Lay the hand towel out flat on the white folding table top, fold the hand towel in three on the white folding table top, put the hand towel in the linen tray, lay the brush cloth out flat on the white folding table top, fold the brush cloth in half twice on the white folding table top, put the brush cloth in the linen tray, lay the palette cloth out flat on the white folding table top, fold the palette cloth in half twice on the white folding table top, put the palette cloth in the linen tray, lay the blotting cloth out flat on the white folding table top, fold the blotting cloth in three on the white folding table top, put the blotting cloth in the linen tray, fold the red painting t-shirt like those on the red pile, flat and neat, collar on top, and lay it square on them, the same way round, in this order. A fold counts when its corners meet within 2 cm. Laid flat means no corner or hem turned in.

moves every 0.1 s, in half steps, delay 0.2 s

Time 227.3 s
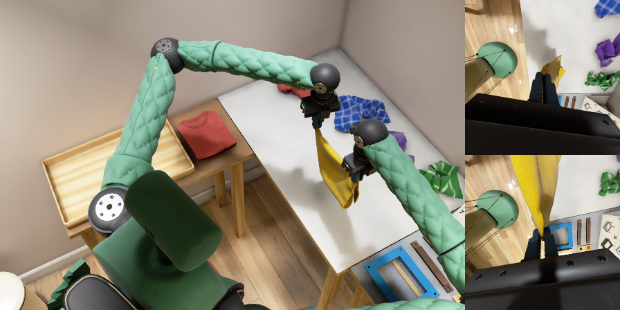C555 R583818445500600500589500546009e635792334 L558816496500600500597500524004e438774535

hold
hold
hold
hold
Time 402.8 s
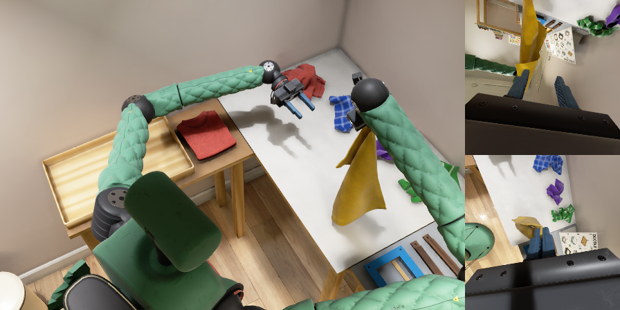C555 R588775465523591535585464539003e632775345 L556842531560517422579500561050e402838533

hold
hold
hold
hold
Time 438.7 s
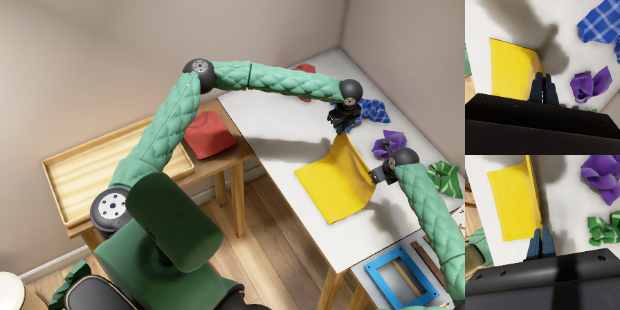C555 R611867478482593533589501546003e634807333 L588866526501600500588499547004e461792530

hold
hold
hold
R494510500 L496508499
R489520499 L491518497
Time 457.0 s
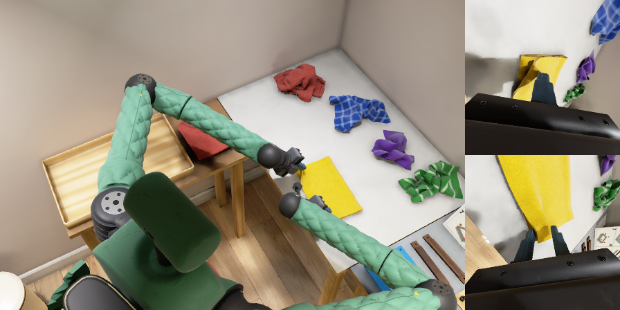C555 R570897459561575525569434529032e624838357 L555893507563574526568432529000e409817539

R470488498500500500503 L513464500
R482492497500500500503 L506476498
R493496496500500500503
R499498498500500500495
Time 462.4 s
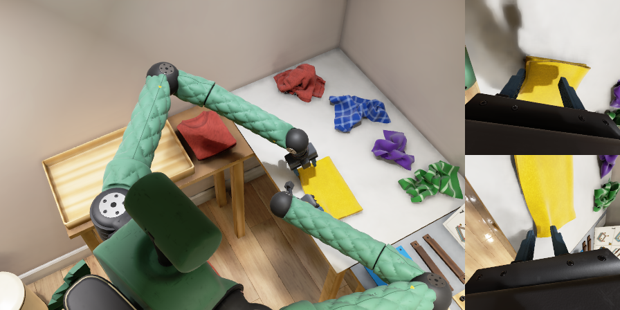C555 R563895459561575525569434529030e623839363 L557898508525596510589473537064e430803539

L497498497500500500494
L495498497500500500489
L494498495
L494498495500500500495
L494500495
L493500496500500500494
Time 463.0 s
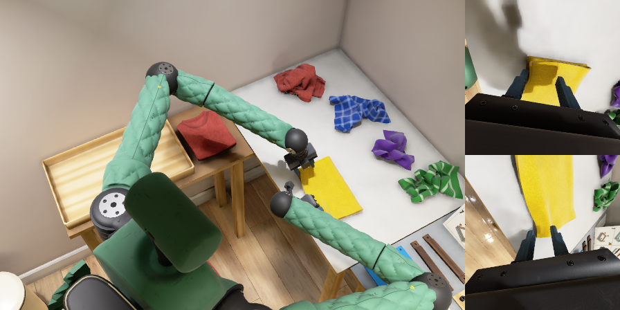C555 R563895459561575525569434529030e623839363 L556898508525596510589473537053e429803539

hold
L494498495500500500495
L494498495
L493498496500500500495
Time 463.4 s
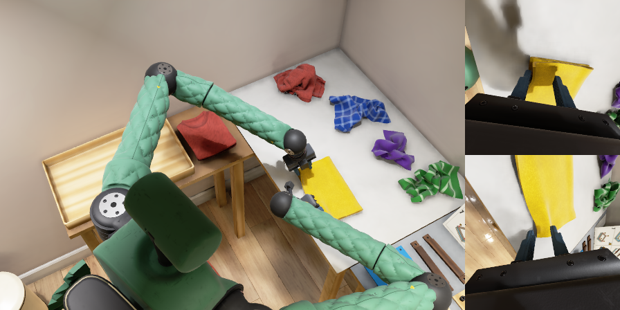C555 R563895459561575525569434529030e623839363 L555899507525596510589473537042e428804539

L493498496
L494500495502500499494
L494500495
L494500495501500502495
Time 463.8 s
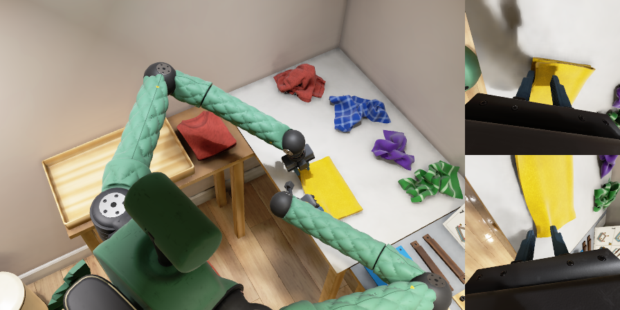C555 R563895459561575525569434529030e623839363 L554899507525596510589473537032e427804539

L494498495
L494498495500500500495
L493498496
L493498496500500500494
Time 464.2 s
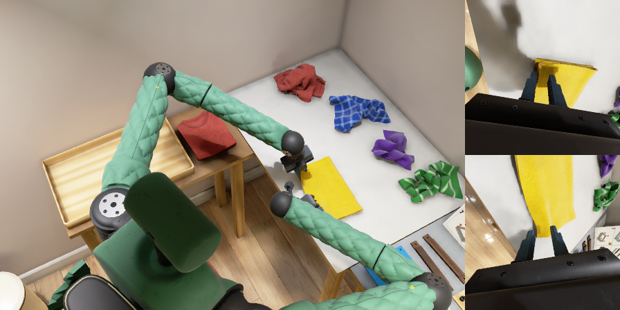C555 R563895459561575525569434529030e623839363 L553899506524597510589474537021e427804539

L494500495
L494500495500500500497
L494500495
L494498495500500500495
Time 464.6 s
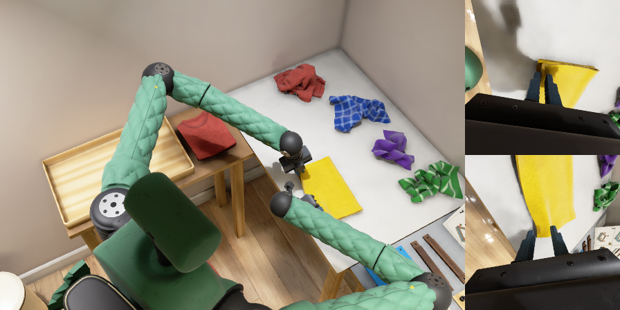C555 R563895459561575525569434529030e623839363 L552900506524596510589474537010e426804539

L494498493
L494498493
hold
hold
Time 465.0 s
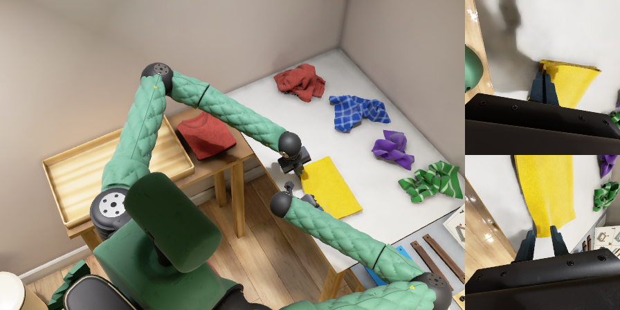C555 R563895459561575525569434529030e623839363 L550900505524596510589474537003e425804539

L499498498
hold
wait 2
R506500498495500512509
R512502498489500526518
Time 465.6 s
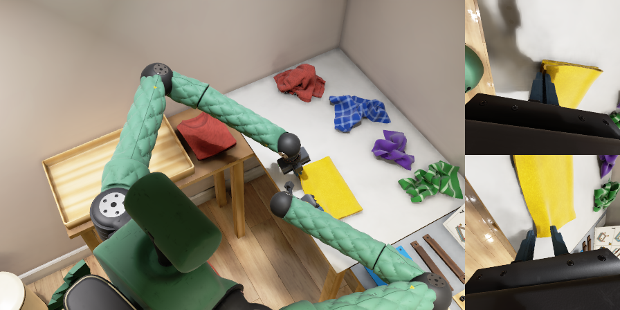C555 R563895459561575525569434529030e623839363 L550900505524596510589474537003e425805539

R516504499486500531500
R516504499488500531516
R514504498488500531500
R514504498488500531506
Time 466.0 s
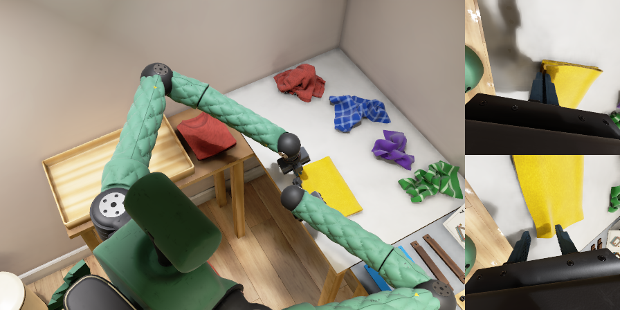C555 R566896459547586519579449533057e624839357 L550900505524596510589474537003e424805539

R515506500488500529500
R513510500490500524500
R511518501494500514500e502504491
R508522500
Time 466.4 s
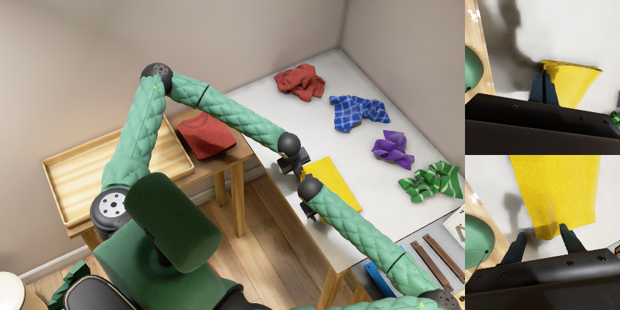C555 R569898460528595511588470537064e626839351 L550900505524596510589474537003e424805539

R504518501
R502514501
R502506499
hold
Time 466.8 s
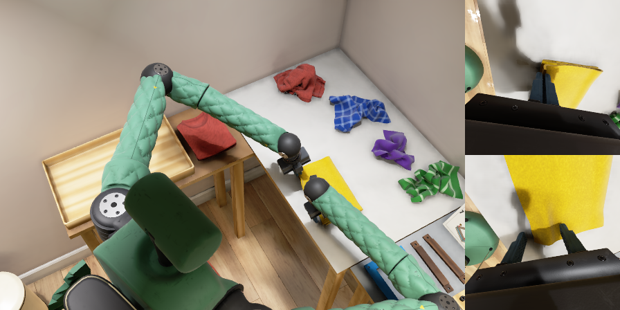C555 R571903460524597509589475537064e626840349 L550900505524596510589474537003e424805539

hold
hold
R498500499
R499504498
R499506498
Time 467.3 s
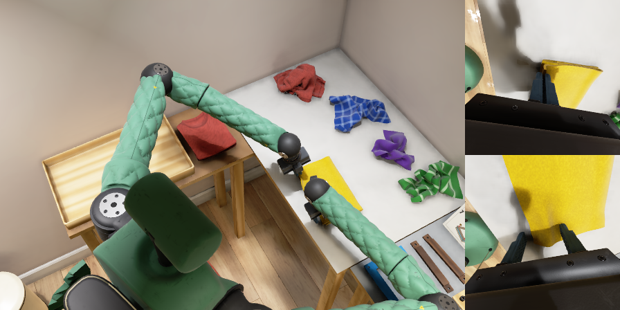C555 R571903460524597509589474537064e626840349 L550900505524596510589474537003e424805539

R499498498
hold
hold
hold
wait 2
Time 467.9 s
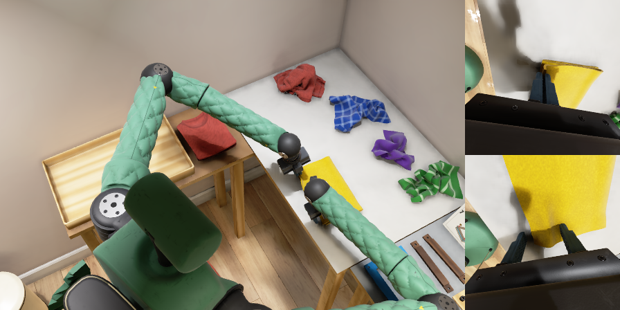C555 R571904460524597509589475537064e626841349 L550900505524596510589474537003e425805539

R500498500
R507498502
R514498504
R516496506
R516496504
R511492503
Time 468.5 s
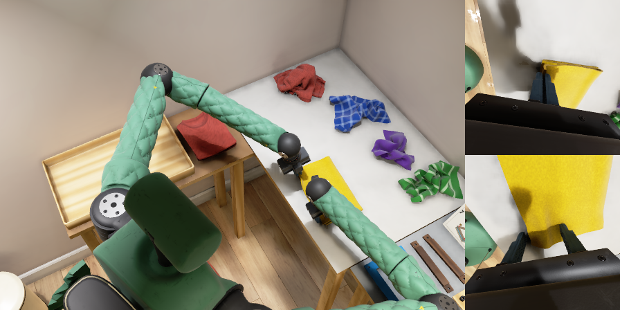C555 R573904461523597509589475537065e626841349 L550900505524596510589474537003e425805539

R507488502
R502484501
R502484501
R504484501
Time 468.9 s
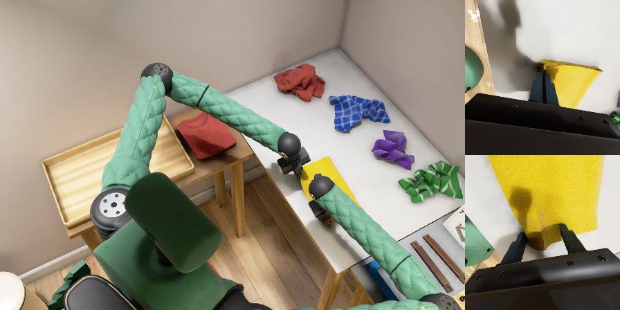C555 R575903462524597509589475537064e626840348 L550900505524596510589474537003e424805539

R506484500
R506484500
R504486501
R502490499
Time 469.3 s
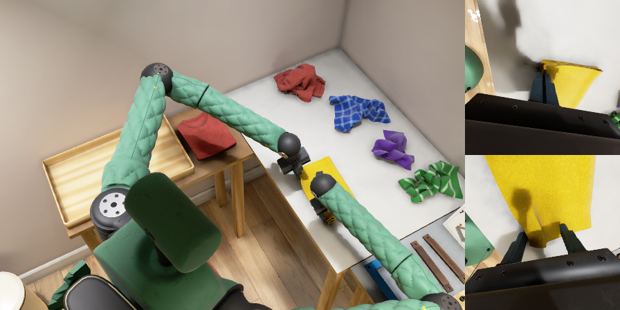C555 R576900462524597509589474537064e626838348 L550900505524596510589474537003e424805539

hold
hold
hold
R499490498 L499490498
R501484498 L502482499
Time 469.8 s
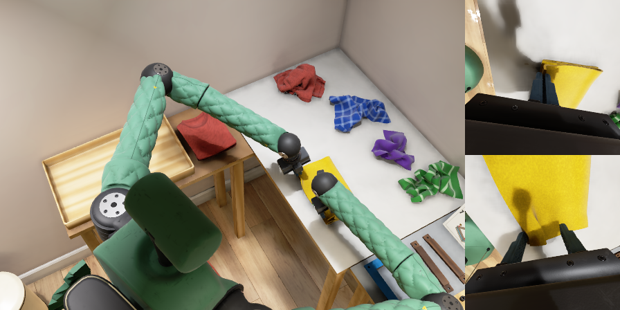C555 R577898462524597509589474537064e627837348 L550900505524596510589474537003e424805539

R502482499 L504476499
R502484499 L504478499
R502484501 L504478501
R502482499 L504476501
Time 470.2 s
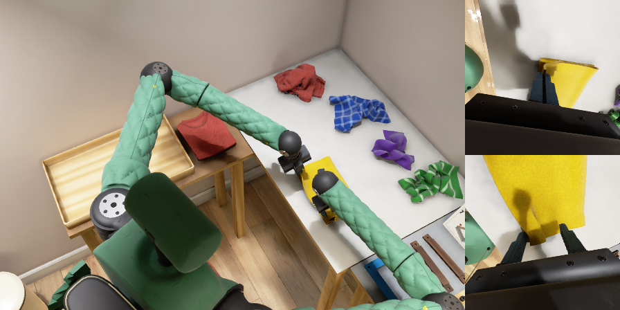C555 R577896463524597509589475537064e627837348 L551897505524596510589474537003e424803539

R502482499 L504474501
R502482499 L504474501
R501484498 L506476500
R501486498 L506478500
